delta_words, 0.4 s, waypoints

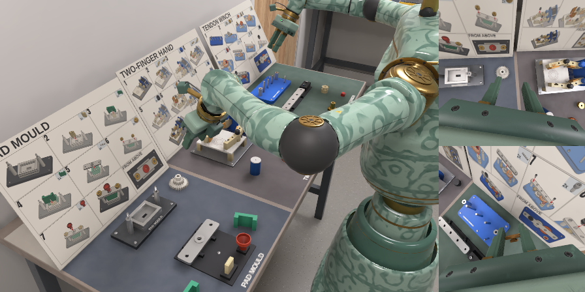R 220 608 1539, -45 87 -20, -40 1 92, 29. L -65 579 831, -34 88 33, 70 0 71, 44. Base. Camera 1539, 0 58 81, 100 0 0

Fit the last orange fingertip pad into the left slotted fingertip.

R left 1 cw 1 close 29 L left 1 near 2 tipaway 0 B500572498
